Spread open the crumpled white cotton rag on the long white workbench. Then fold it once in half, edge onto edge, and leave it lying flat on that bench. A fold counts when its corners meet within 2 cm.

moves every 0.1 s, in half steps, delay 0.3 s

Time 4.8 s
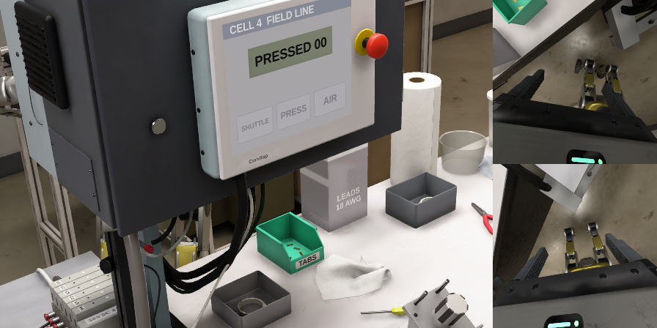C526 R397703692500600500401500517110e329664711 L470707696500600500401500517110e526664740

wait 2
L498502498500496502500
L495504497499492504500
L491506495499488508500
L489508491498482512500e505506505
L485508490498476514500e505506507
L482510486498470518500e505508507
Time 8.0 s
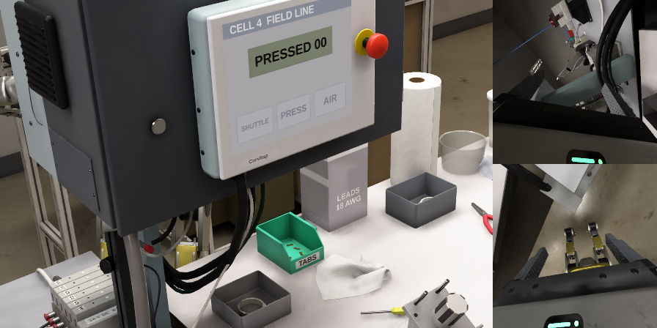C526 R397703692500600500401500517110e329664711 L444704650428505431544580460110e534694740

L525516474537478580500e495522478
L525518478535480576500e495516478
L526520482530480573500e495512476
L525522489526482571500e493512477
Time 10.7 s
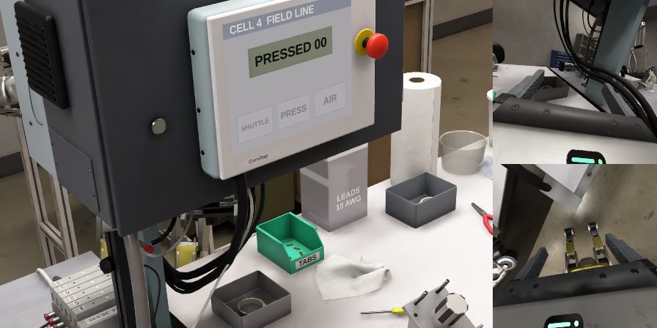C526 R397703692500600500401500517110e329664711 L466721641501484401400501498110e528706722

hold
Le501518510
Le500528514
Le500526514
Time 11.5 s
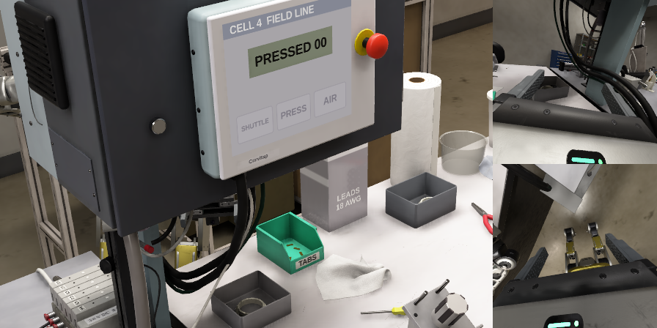C526 R397703692500600500401500517110e329664711 L466721641501485401400501498110e528714727

Le494534517
Le493538519
Le489544522
Le485550526
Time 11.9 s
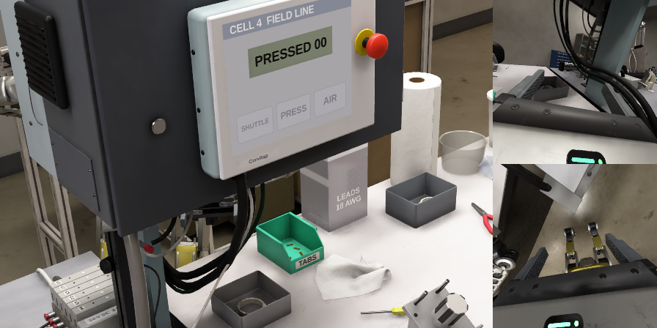C526 R397703692500600500401500517110e329664711 L466721641501485401400501498110e528720730

Le482554529
Le476560530
Le468564531
Le462566531
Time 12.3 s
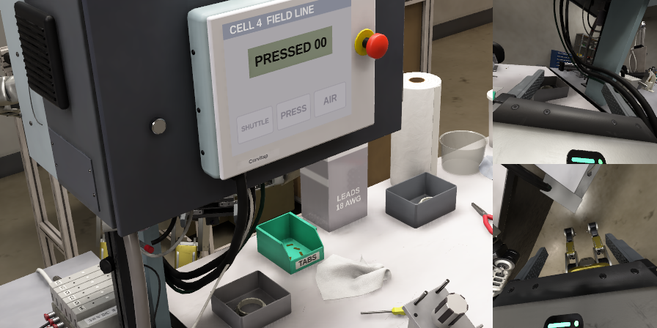C526 R397703692500600500401500517110e329664711 L466721641501485401400501499110e526730735

Le456564532
Le450564531
Le443560528
Le441556526
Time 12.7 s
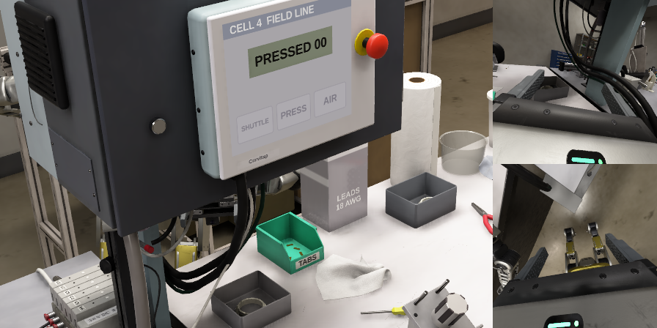C526 R397703692500600500401500517110e329664711 L466721641501485401400501498110e519743741

Le438550523
Le436546521
Le452532515
hold
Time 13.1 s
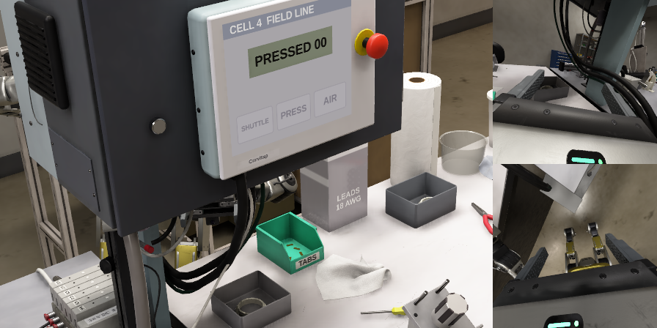C526 R397703692500600500401500517110e329664711 L466721641501485401400501498110e507756748

hold
L504500501502494502460
L511502505504486501460
L517502506506476503460
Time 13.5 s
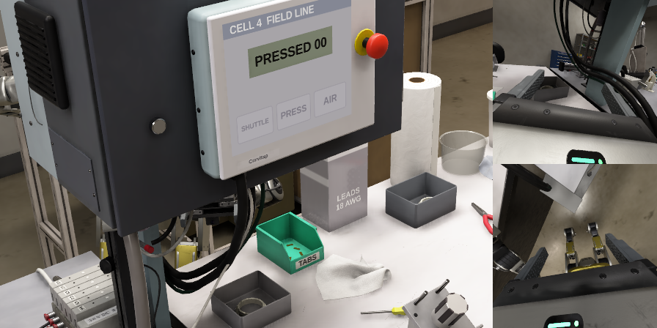C526 R397703692500600500401500517110e329664711 L466721641501484401400502498110e498763751

L523500507508468503460
L526502511510466503460
L526502513511464505465
L526502513509464505500
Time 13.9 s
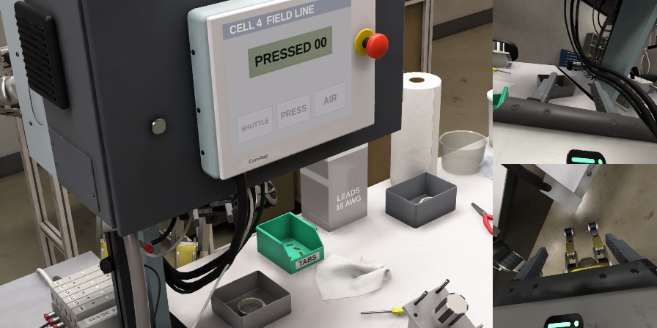C526 R397703692500600500401500517110e329664711 L469721642515488402401500485051e493765749

L526502511508464503500
L526502513511464505500
L526504515513464504500
L526504517513464504500e455500464
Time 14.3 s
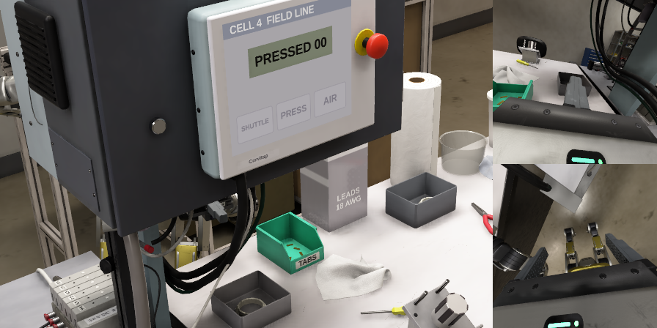C526 R397703692500600500401500517110e329664711 L475722645541496409409500459000e480769745

L527504519513464504500
L529504520513464504500
L532508524515466506500
L536510529519470507500
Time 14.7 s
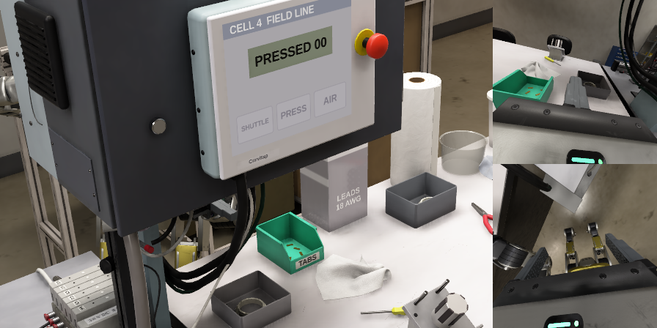C526 R397703692500600500401500517110e329664711 L480722648564506423423502436000e469770738

L539514535524474511500
L542518543528480512500
L545522548530486516500
L547524552533490518500e477496491
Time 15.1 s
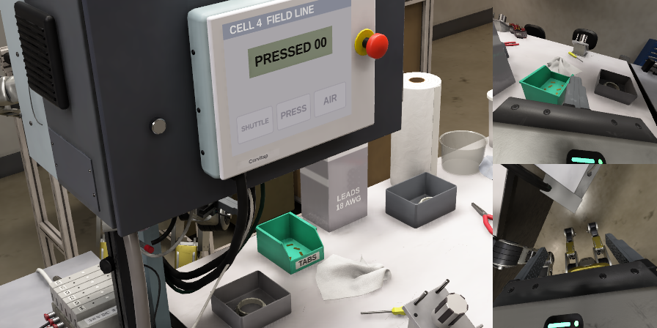C526 R397703692500600500401500517110e329664711 L488724654579518442440508420000e461769731

L547524552532492516500e456492490
L546524552532490516500e453488484
L546522552533490518500e462484475
L548522554533490518500e474482469
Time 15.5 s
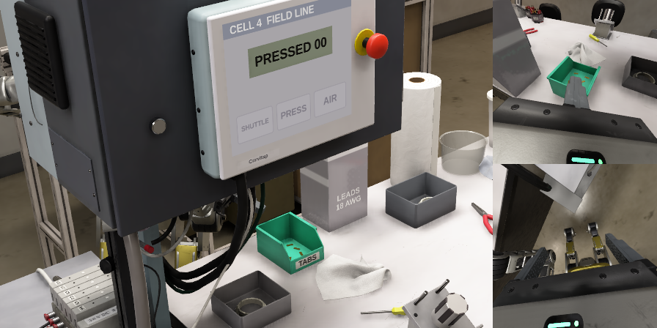C526 R397703692500600500401500517110e329664711 L498729664581539457446521418000e457768728

L548522554532490516500e482482468
L549524552532490514500e481480466
L552528543530490512500e484480470
L556534525521488503500e500494488
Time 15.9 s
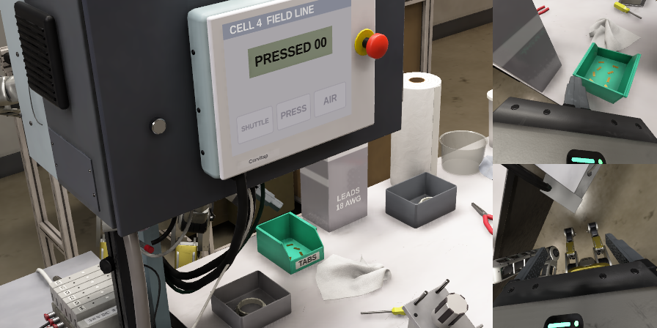C526 R397703692500600500401500517110e329664711 L508734676577558474448534421000e448765724

L555536505509490495500
L542528494503494494500
L525518494501496494500
L512508496
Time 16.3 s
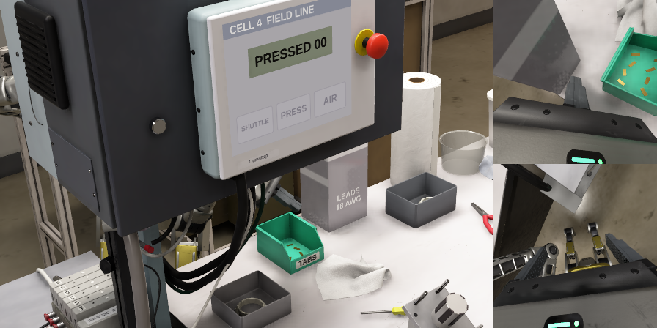C526 R397703692500600500401500517110e329664711 L520741683575566492452545425000e446761718

hold
hold
hold
L505500505
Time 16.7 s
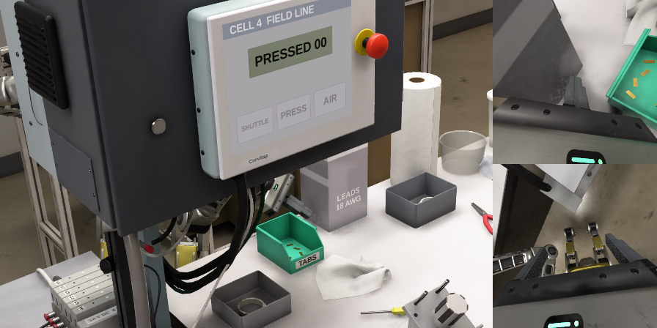C526 R397703692500600500401500517110e329664711 L525745682577563494456548424000e449763720

L512498513
L525498521
L534500526
L541500531
L543500532
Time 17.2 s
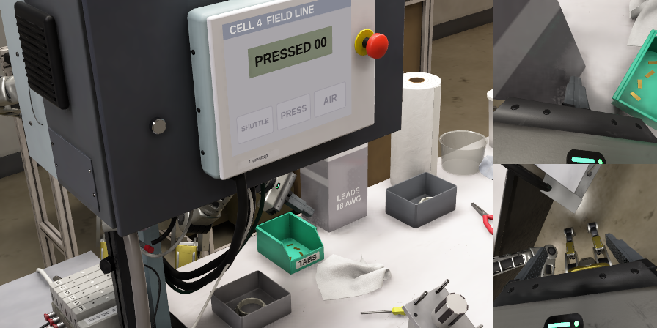C526 R397703692500600500401500517110e329664711 L527744684577563494456547424000e450764721

L545500532
L545500530
L543500531
L543500531
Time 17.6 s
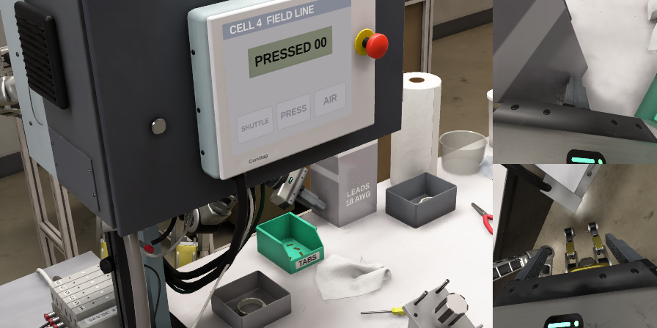C526 R397703692500600500401500517110e329664711 L535744690577563494455547424000e455764721

L543500532
L541500531
L531500522
L520498511
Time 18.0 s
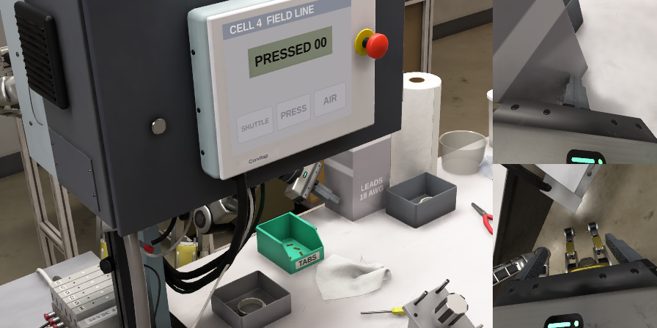C526 R397703692500600500401500517110e329664711 L545744697577563494455547424000e461765722

L506494497501500504500
L495488480499502508500
L484482460498506514500
L477478447496508519500e508462440
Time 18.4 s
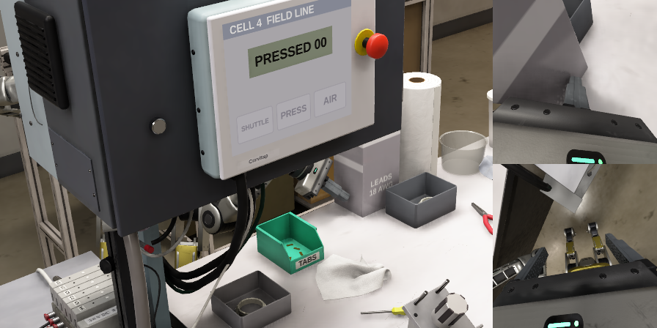C526 R397703692500600500401500517110e329664711 L550744701577564494455547424000e466765722

L480480454496508517500e492458439
L486486470497506510500e481462448
L494494485
L499498494500500502500
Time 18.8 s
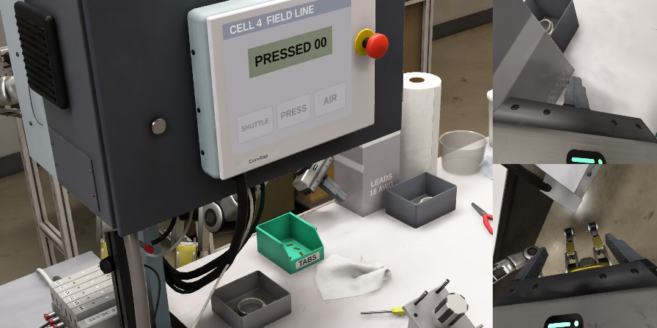C526 R397703692500600500401500517110e329664711 L547740692569572490447540425000e468760713

hold
L500500500
L498500498500500500540
L496494486501502504540e489482479
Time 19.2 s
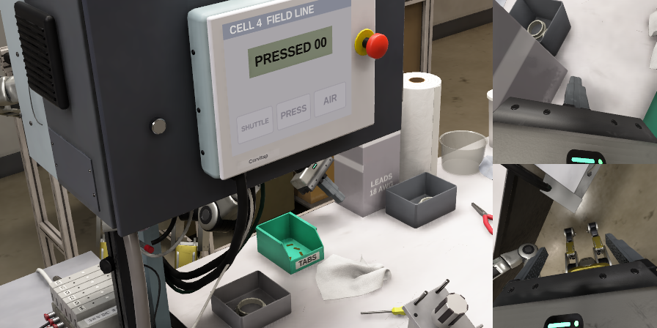C526 R397703692500600500401500517110e329664711 L546739689566574488444538426000e466755706

L492488471501502508540e480460456
L483478450502502514540e471432435
L476470431503502520540e465406424
L475466423503502524514e466392428
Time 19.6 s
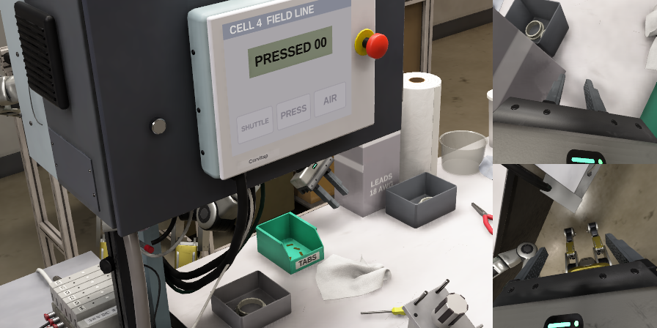C526 R397703692500600500401500517110e329664711 L545738687564575488443537427046e465753704

L477468420503504524500e476392441
L482474416504506526500e494404456
L488480413502510526500e516418470
L500492415500514526500
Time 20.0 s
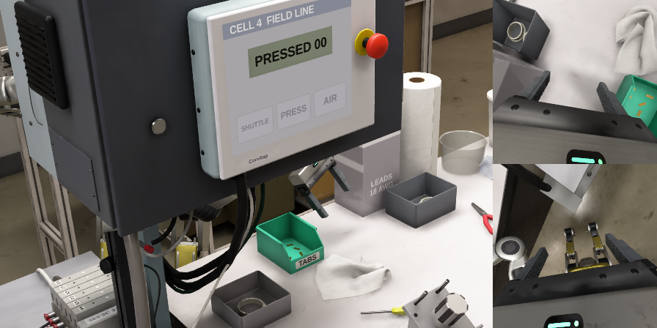C526 R397703692500600500401500517110e329664711 L540731672552585489437529428090e458734689

L511502416498516527500
L517510419496518527500
L518514425495518525500
L514512442495514519500
